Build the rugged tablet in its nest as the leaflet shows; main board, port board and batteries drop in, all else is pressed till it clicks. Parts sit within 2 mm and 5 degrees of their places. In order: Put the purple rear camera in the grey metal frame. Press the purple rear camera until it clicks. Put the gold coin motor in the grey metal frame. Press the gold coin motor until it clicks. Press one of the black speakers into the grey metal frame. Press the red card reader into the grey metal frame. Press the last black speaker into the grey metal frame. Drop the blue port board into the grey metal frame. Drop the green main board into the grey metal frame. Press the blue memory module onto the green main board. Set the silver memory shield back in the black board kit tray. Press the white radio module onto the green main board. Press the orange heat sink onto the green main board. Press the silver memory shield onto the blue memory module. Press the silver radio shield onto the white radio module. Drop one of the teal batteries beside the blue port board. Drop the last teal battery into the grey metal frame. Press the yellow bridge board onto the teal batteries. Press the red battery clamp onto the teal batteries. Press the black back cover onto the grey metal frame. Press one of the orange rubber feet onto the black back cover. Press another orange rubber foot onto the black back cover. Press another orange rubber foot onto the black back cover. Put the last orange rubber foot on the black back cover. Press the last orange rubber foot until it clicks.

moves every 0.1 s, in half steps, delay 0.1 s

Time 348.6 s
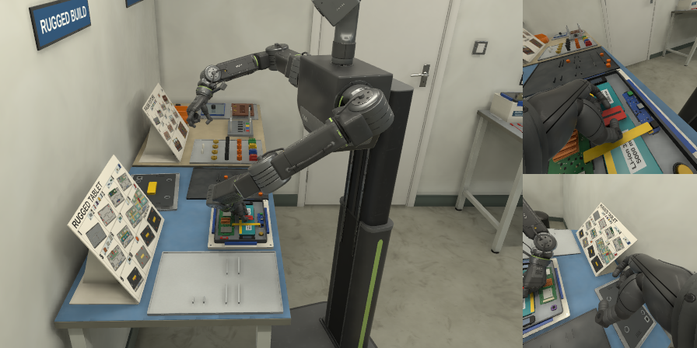C527 R450642623521595477426500433030t513510591i513569591m506537562r491534555l482533550e522588683 L495712577552586502503500400012t514479592i515445592m506463557r492465551l482466545e511631510

L504506499e509512508
L503506497e509512508
Le509512508
hold
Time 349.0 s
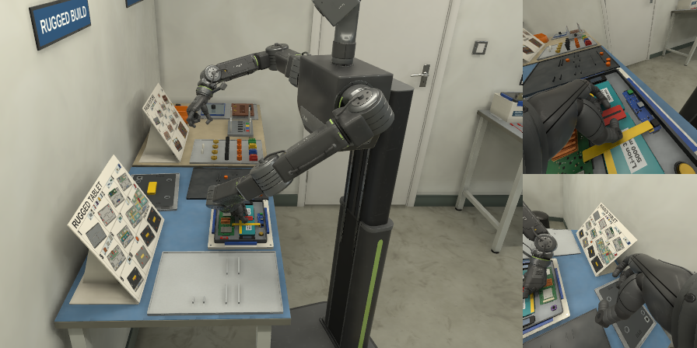C527 R450642623521595477426500433030t513510591i513569591m506537562r491534555l482533550e522588683 L494712577552586502503500400012t515479591i515445592m506463557r492465551l482466545e513633511

Lt500496498l500500501
Li501506498r500500499
Lt500495498m500500499r500499499l500500499
Lr500499498
Lm500499498
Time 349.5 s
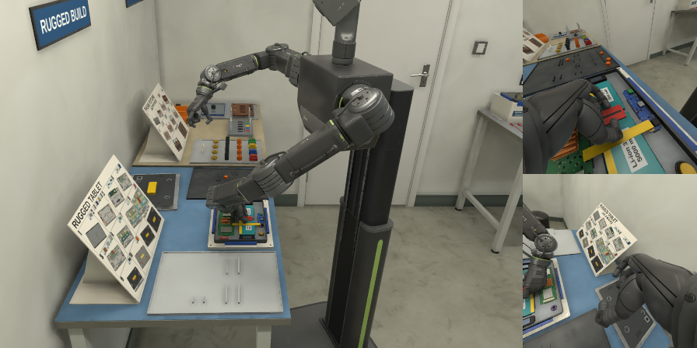C527 R450642623521595477426500433030t513510591i513569591m506537562r491534555l482533550e522588683 L494712577552586502503500400012t515479591i515445592m506463555r492465549l482466544e513633511

hold
Lr500500499l500499499
Lt500496498
L506500498t500498499i500502499l501500500
L506498498t500501500i500499500r500500501l500501501
L504496499e504508499
Lt500503500i500498500e506510500
L502490499t499504500i499495500m500501502r500500501l500500501
